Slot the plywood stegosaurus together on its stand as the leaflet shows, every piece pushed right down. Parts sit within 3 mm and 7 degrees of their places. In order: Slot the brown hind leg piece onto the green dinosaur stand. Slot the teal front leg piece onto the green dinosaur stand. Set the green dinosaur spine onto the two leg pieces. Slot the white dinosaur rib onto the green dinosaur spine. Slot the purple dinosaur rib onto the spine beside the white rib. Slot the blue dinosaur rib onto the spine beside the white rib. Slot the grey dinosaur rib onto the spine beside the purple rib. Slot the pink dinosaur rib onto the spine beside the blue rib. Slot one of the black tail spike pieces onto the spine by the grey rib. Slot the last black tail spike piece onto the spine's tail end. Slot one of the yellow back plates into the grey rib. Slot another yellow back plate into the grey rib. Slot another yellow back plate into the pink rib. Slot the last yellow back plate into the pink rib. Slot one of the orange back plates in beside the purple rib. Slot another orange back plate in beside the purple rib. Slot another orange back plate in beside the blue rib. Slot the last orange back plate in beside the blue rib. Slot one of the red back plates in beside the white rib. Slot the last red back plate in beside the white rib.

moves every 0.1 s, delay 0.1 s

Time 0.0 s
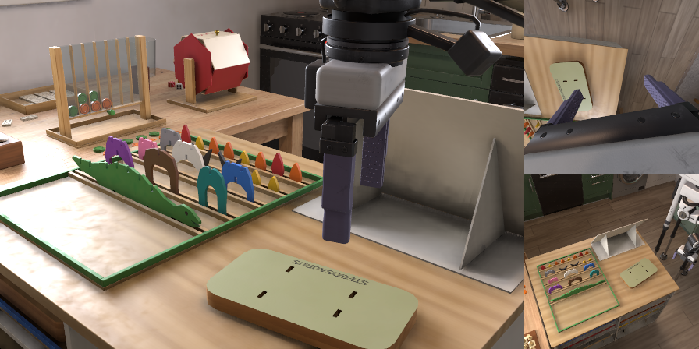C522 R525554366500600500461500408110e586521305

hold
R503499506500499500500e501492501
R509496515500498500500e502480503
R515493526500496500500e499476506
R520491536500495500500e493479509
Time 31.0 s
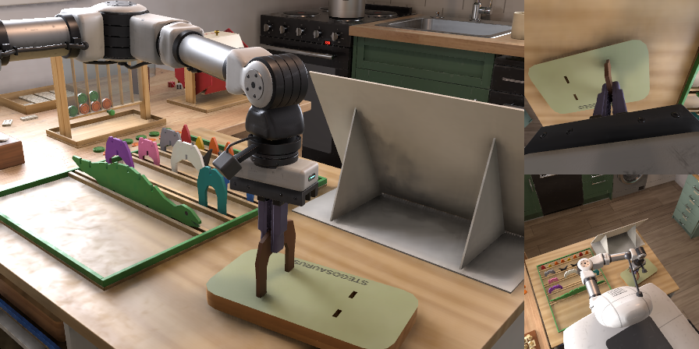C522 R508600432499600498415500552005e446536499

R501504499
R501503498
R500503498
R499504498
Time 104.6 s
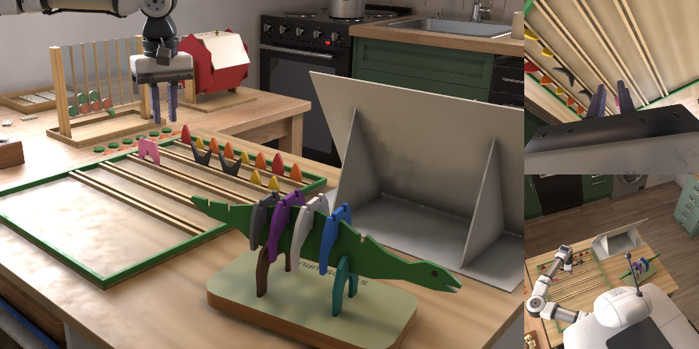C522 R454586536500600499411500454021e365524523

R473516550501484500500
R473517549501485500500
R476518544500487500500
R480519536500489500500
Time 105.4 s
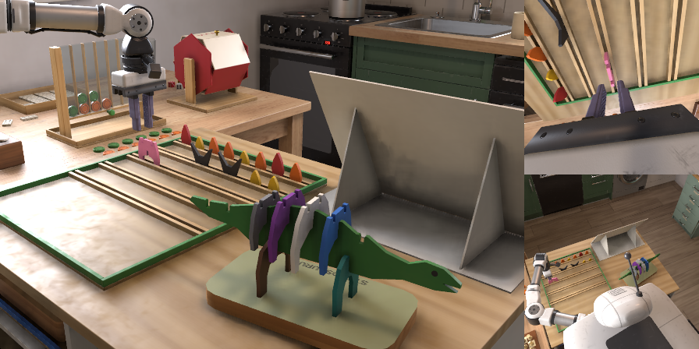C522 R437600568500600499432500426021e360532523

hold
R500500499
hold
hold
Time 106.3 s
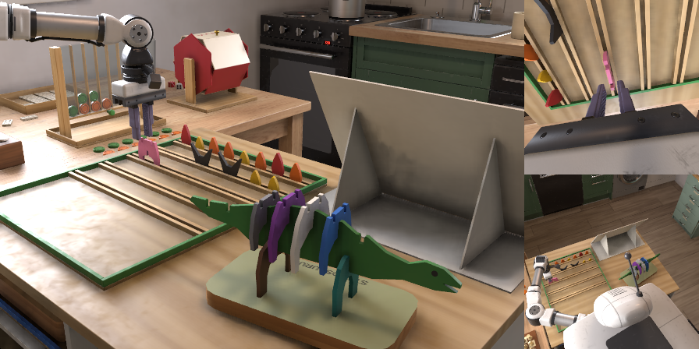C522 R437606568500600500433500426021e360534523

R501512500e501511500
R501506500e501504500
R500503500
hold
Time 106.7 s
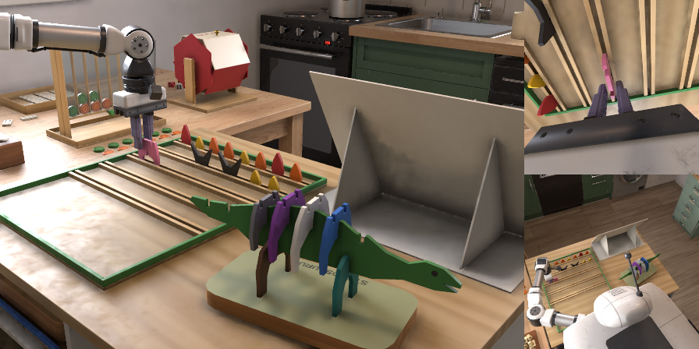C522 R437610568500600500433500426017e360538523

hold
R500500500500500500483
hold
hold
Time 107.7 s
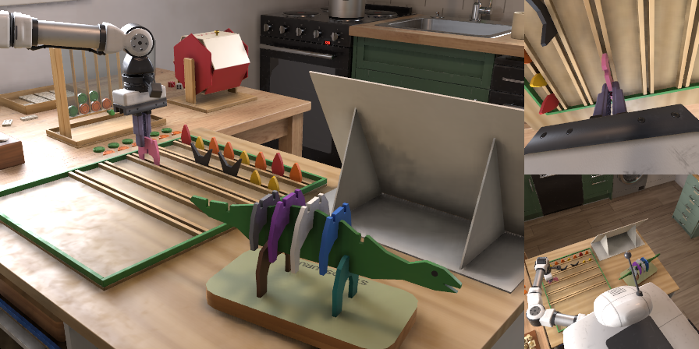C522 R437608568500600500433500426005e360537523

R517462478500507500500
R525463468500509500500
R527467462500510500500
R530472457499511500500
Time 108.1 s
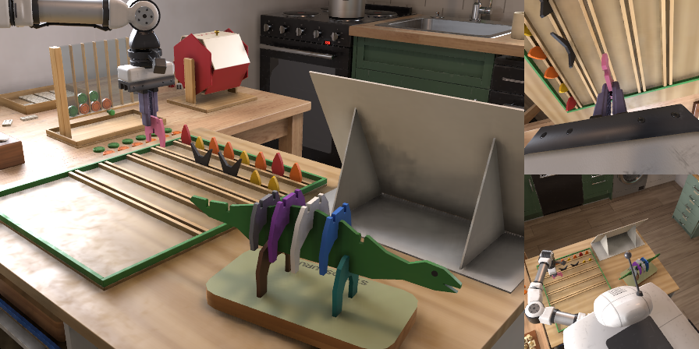C522 R445593558500600500425500433005e361529523

R530476455499512500500
R532479454499513500500
R532481453500513500500
R532483453500512500500
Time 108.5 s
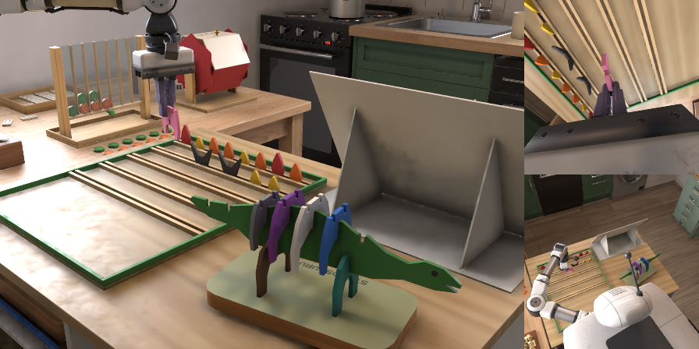C522 R457583540500600500415500447005e367523524

R532484453500512500500
R532484454499513500500
R532485454499513500500
R533485455500513500500
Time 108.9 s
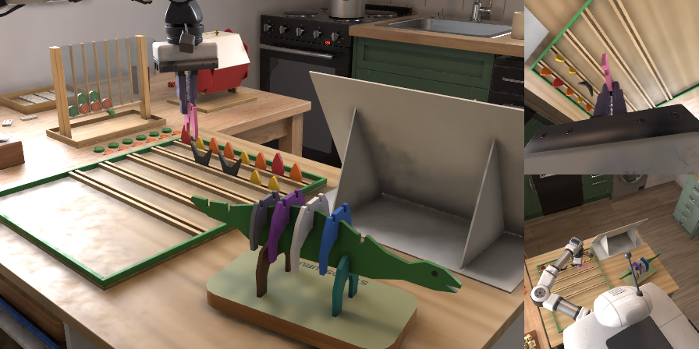C522 R471576520500600500407500463005e379519524

R533486454500513500500
R533487453500513500500
R533489453499513500500
R533490452499513500500
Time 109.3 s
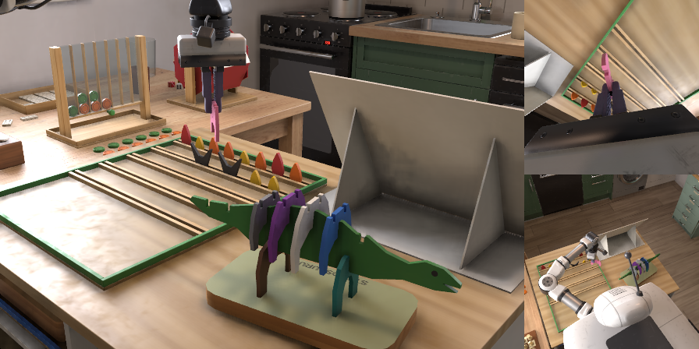C522 R484571501499600500402500481005e395516523

R533492451500513500500
R534492450500513499500
R534492449500513499500
R535493450500513500500
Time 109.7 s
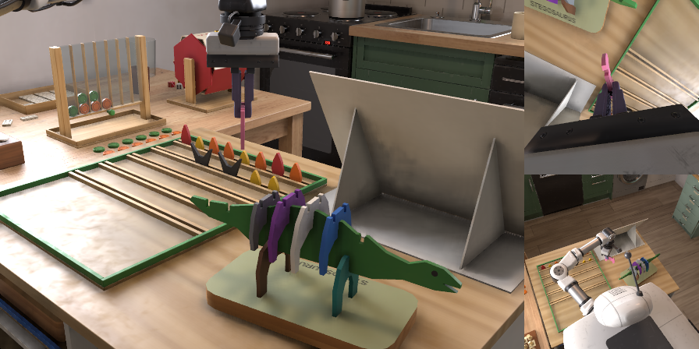C522 R498567481500600500400500500005e413514518

R535495451500513500500
R534496452499513500500
R532496452500513499500
R532496452500513499500
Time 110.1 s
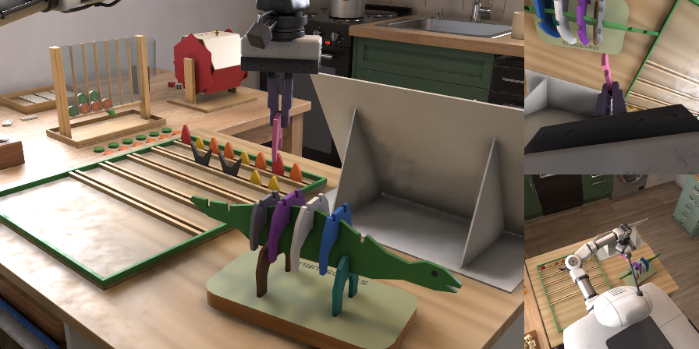C522 R513565461499600499402499518005e433513507

R534497452500513499500
R535501453500513500500
R535505452500513499500
R534510452500513499500
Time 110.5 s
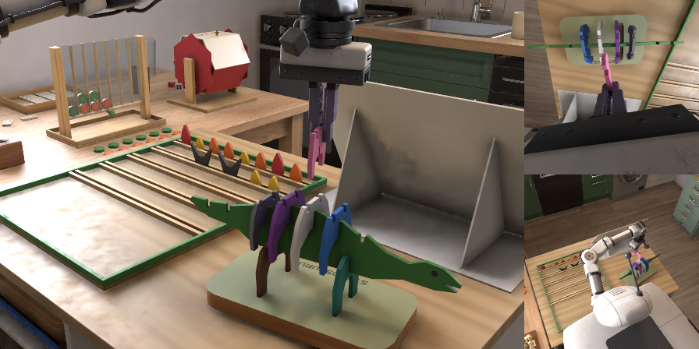C522 R527564442499600500407499536005e449513492

R532515454500512499500
R525524464500510499500
R518530476500507499500
R509531489
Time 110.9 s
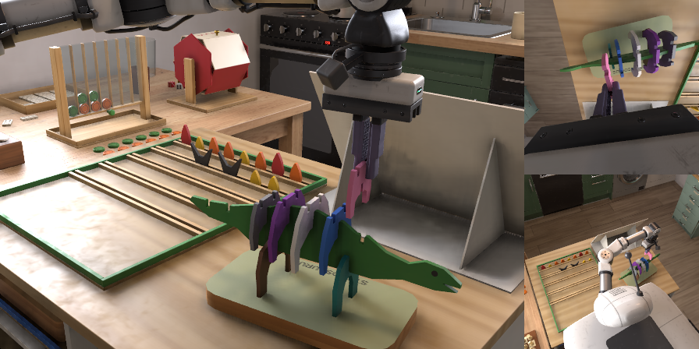C522 R538572425499600500414499551005e462518474

R503526496
R500517500
R499509501
R499504501
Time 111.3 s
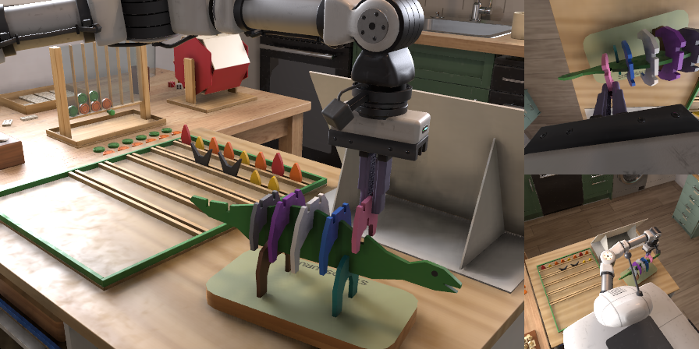C522 R540581423500600500415500552005e464523471

hold
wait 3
R499501500
R499504500
R499506500
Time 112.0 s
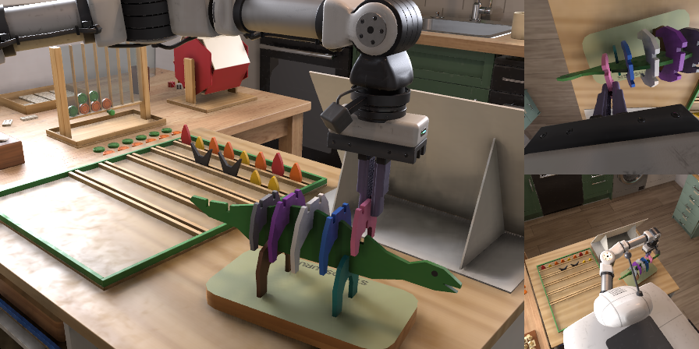C522 R540582423500600500415500552005e464524472

R499506500
R500505500
R500506500
R500506500
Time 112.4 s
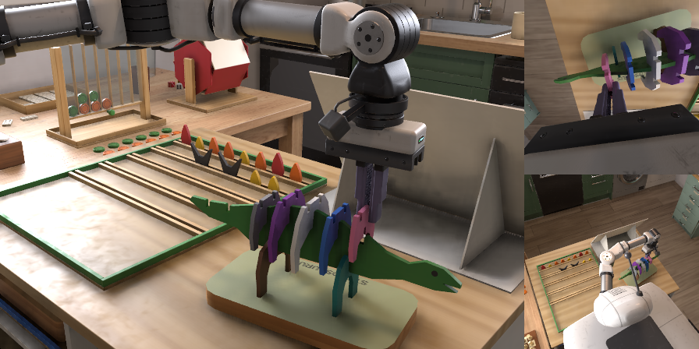C522 R539584423500600500415500552005e464525472

R500506500
R500506500
R500507500
R499507500
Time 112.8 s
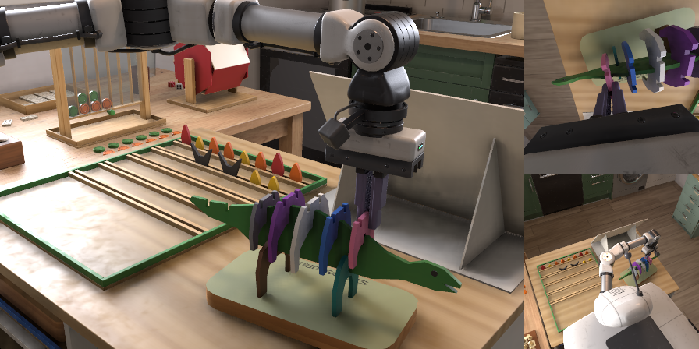C522 R539587423500600500415500552005e464526472

R499506500
R500505500
hold
hold
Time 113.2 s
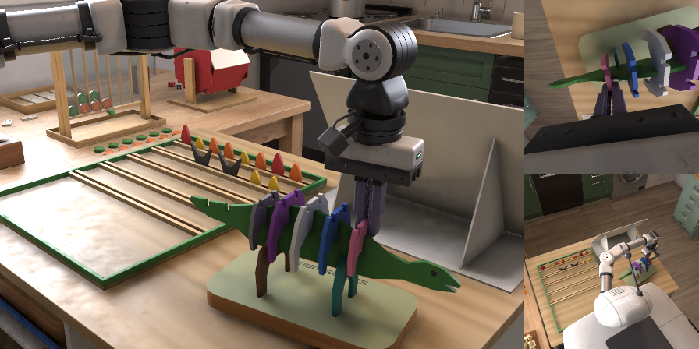C522 R539589423500600500415500552005e464527473

hold
R500502500
R500504500500501500516
hold
hold
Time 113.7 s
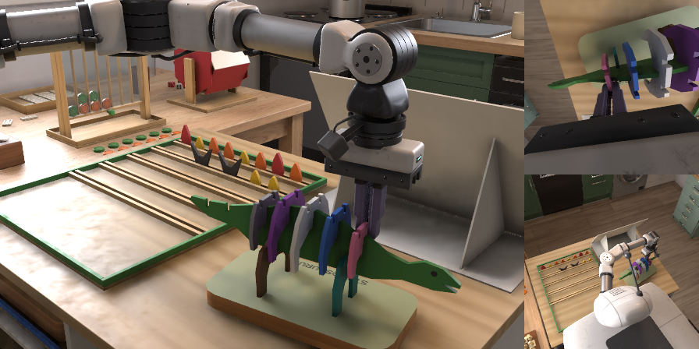C522 R539590423500600500415500552005e464528473

hold
hold
hold
R500498500
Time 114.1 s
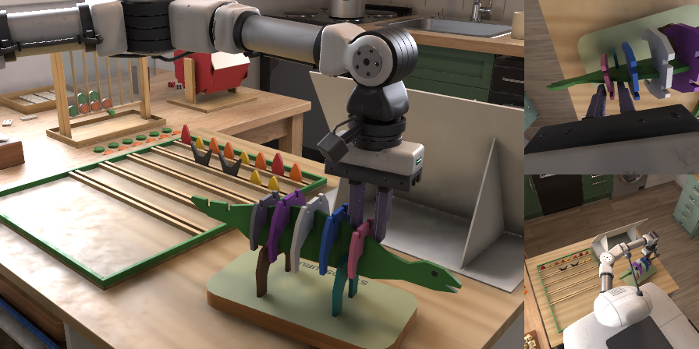C522 R539591423500600500415500553021e464528473

R500490500
R500480501500499500500
R498471507500497500500
R495468515500495500500
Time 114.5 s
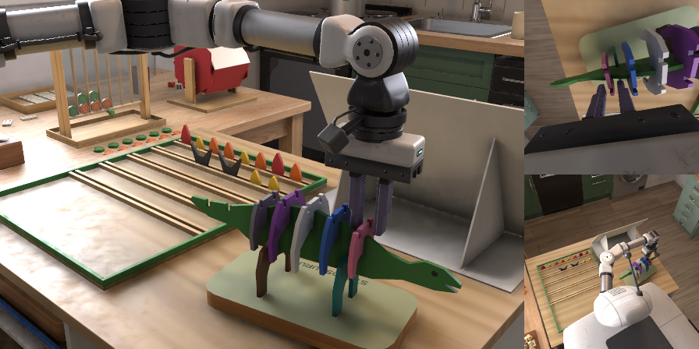C522 R539587423500600500415500552021e464526473

R489472530500491500500
R482479543500487500500
R479487551499485500500
R478492552499484501500
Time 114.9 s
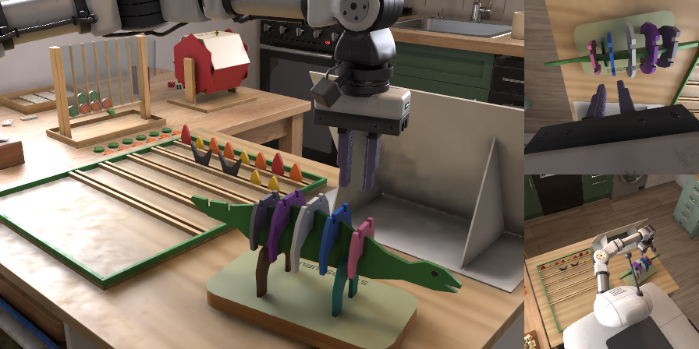C522 R535575434500600500409500542021e458520482

R478497552500484501500e470500537
R477499552500484501500
R477502553500483501500
R477503553500483500500
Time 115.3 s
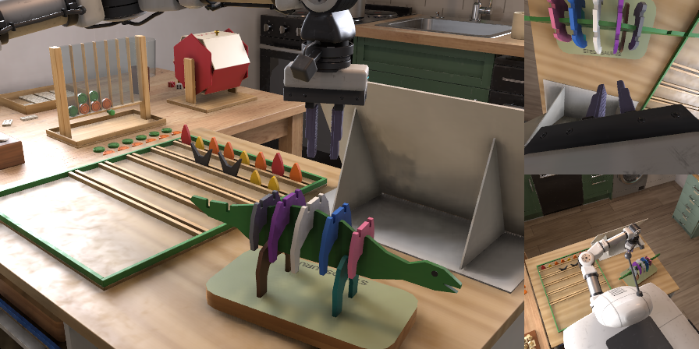C522 R525573455500600499402500520021e446519498

R478504552501484500500
R478505552500484500500
R478507551500484501500
R478510550500484501500
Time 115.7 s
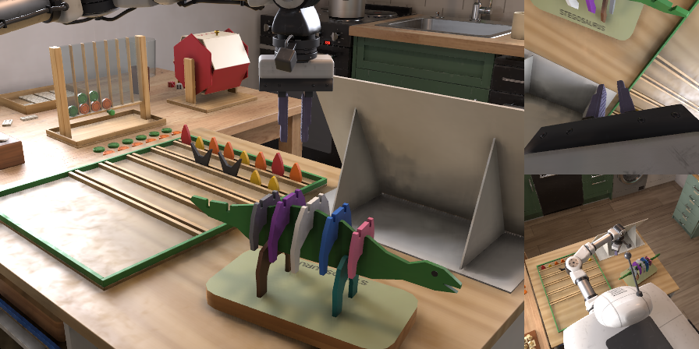C522 R516575477500600500400500496021e431519509

R477510550500484501500
R475510551500484500500
R476512551500484500500
R478514550501484500500
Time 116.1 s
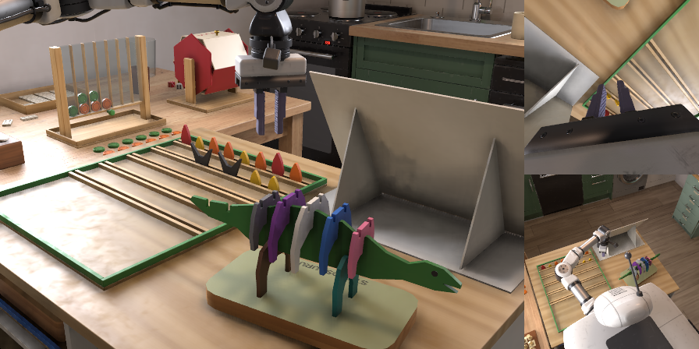C522 R506579498500600499404500474021e418520517

R479515550501484500500
R479515551500484500500
R478518551500484500500
R478520551500485500500
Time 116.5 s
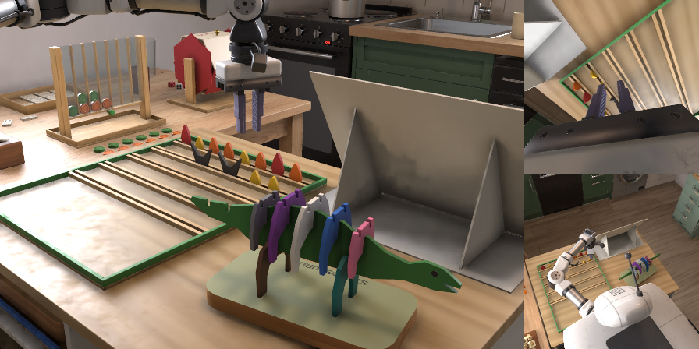C522 R497585518500600499412500452021e407523521

R479521549500485500500
R480521548501485501500
R482522541501487500500
R485523533500490500500
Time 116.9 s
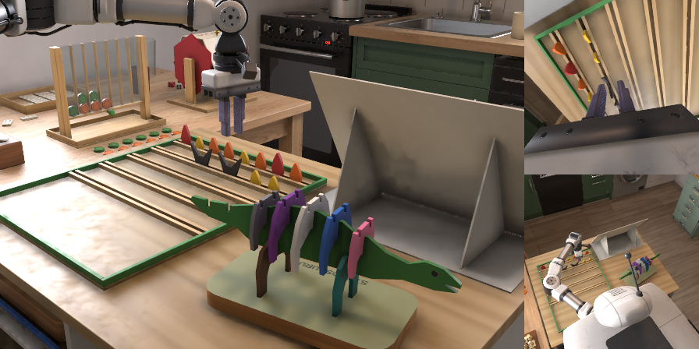C522 R488593539500600499425499434021e400527524

R490522523500493500500
R496519513501496500500
R499512505501498500500
R500505501
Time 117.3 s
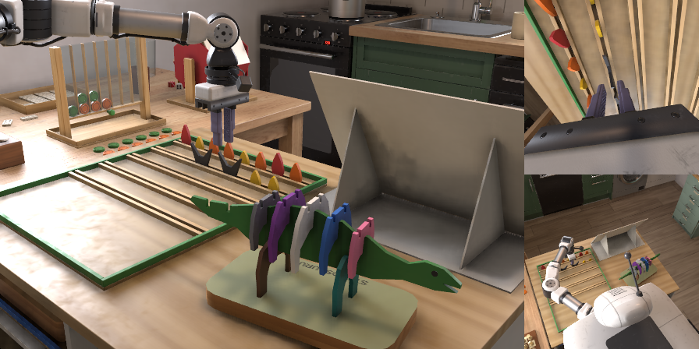C522 R484602549500600500432499426021e398532524

R500502500
hold
hold
hold
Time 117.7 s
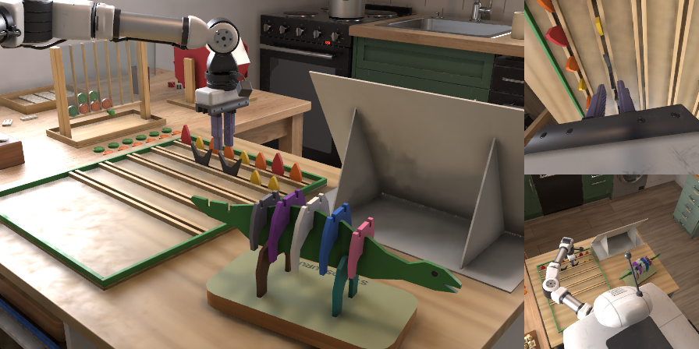C522 R484604549500600500433500426021e398533524

hold
R500507499
R500514499
R500521499
R500522500
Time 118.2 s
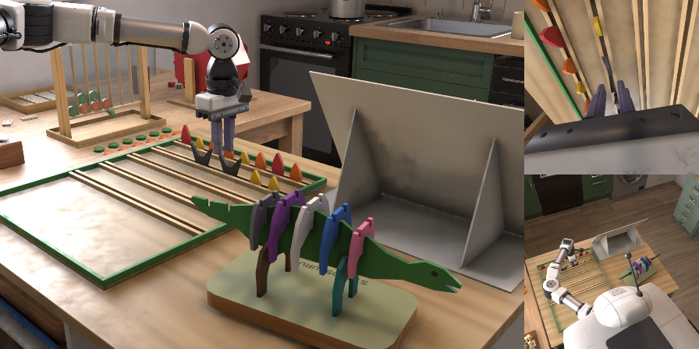C522 R484607549500600500433500426021e398534524

R500520499
R501515499500500500496
R501508500
R500504500
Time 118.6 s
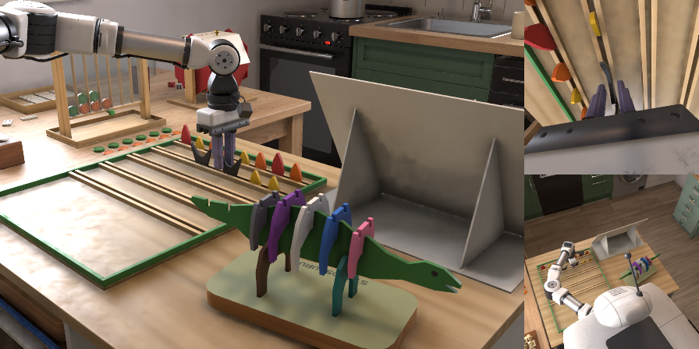C522 R484615549500600500433500426021e399538524

hold
R500501500500500500483
R500500500
hold
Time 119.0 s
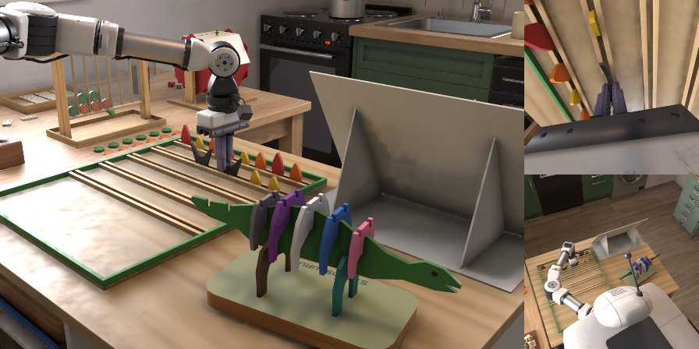C522 R484615549500600500433500426005e399539524

hold
R500498500
R500490500
R500479499500501500500
R501468490500505500500
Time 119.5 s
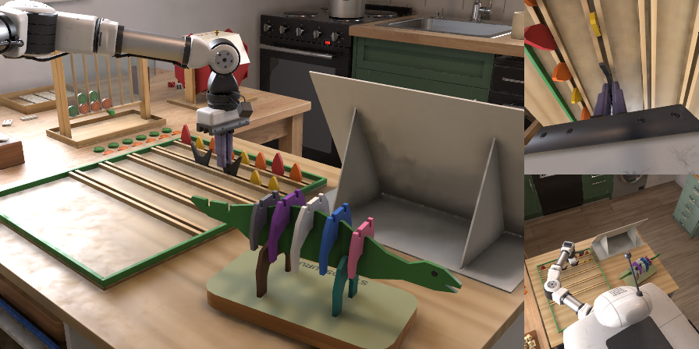C522 R484613549500600500433500426005e399538524

R503461478500510500500
R504462465500515500500
R505468457499518500500
R505474452499519500500
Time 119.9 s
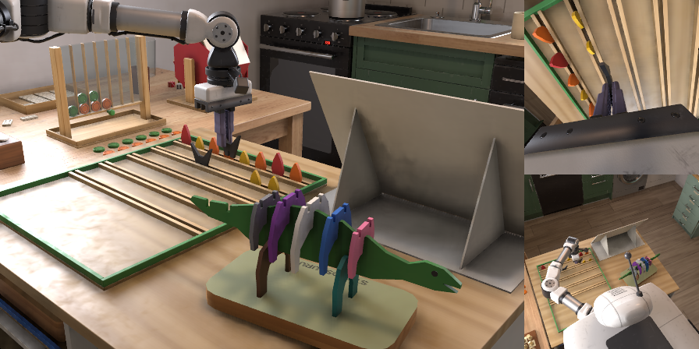C522 R485598539500600501422500438005e397530524

R505478450499519500500
R505480448500520500500
R505483448500520501500
R505486449499520501500
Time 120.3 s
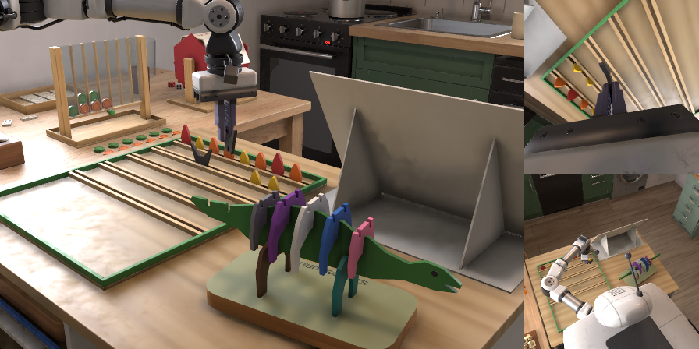C522 R487589518500600501408500462005e397524524

R506489451499519500500
R506489451499519500500e516498496
R506489450500520500500
R507491450500520500500
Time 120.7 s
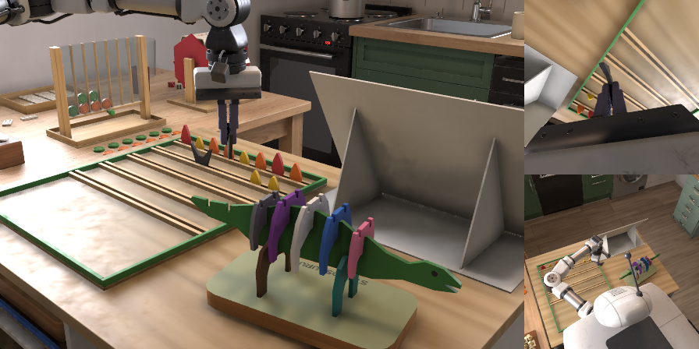C522 R490584497500600500401500489005e402521522

R508492450499520500500
R506493450499519500500
R505494450500520500500
R504496450500520500500
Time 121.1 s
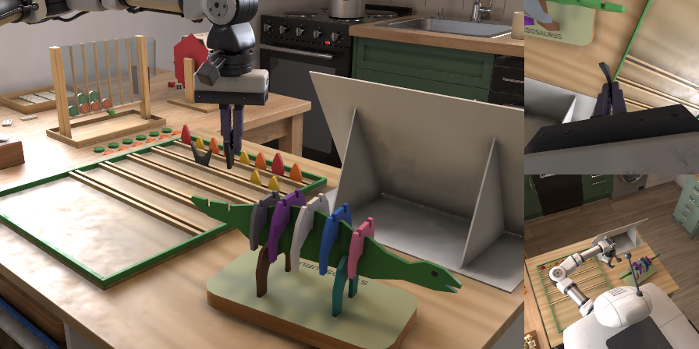C522 R493581477500600500401500517005e412520519

R504497450499519500500
R504499454499518500500
R504500460500516500500
R503502469500513500500
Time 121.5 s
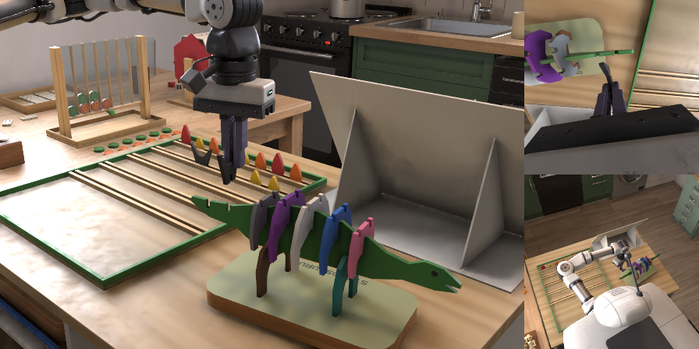C522 R494580457500600500410500543005e423519514

R502505478500509500500
R500506489
R500506496
hold
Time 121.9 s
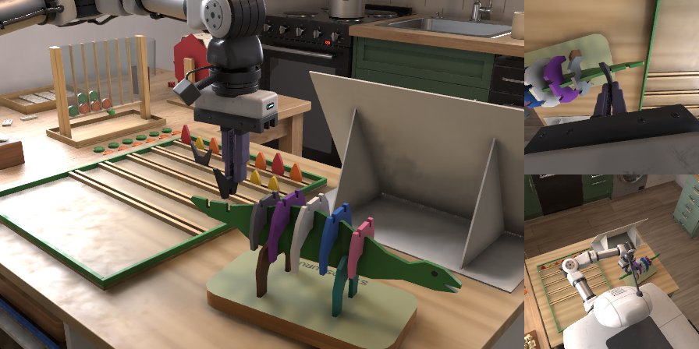C522 R495581449500600500415500552005e429520511

R500502500
hold
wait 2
R500501501
R500504501500501500500
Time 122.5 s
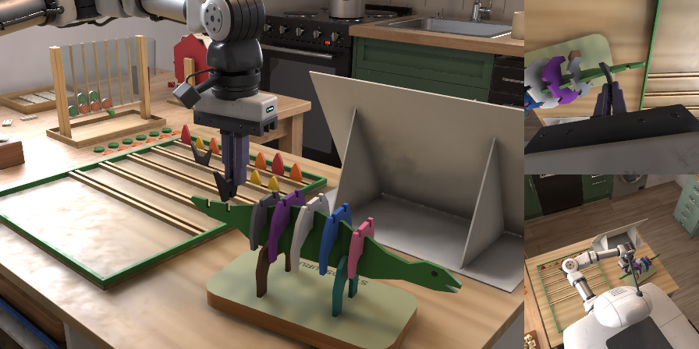C522 R495582449500600500415500552005e429520511

R500505501
R500505500
R500505500
R500505500
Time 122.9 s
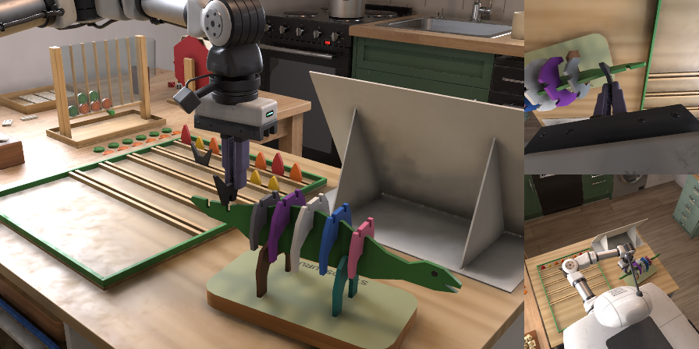C522 R495584450500600500415500553005e429521511

R500505500
R500505500
R500505500
R500505500
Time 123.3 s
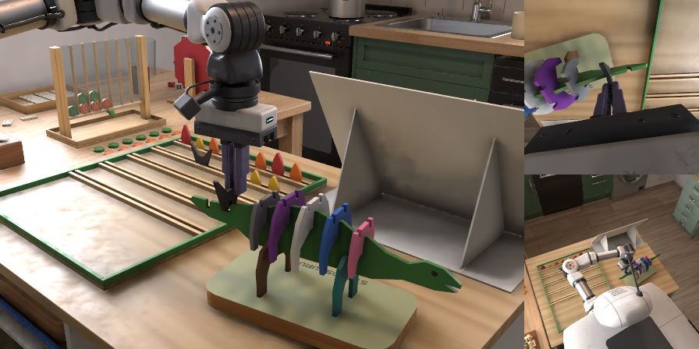C522 R495586450500600500415500553005e429522511

R499505500
R499505500
R500505501
R500505501
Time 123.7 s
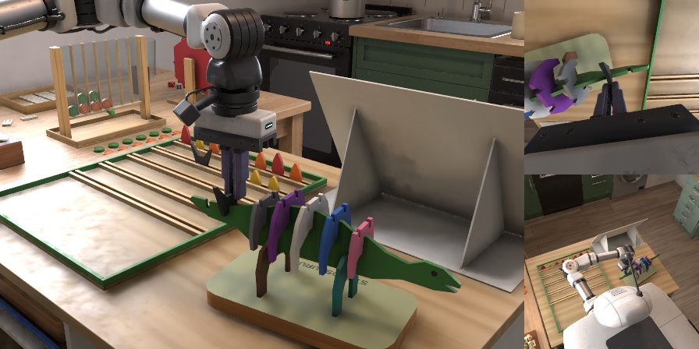C522 R495588450500600500415500553005e429523511

R500504500
hold
hold
hold
R500502500
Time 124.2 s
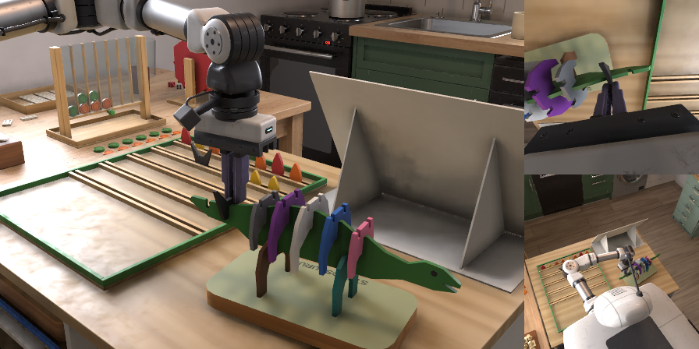C522 R495590450500600500415500553005e429524511

R500504501500500500516
hold
hold
hold
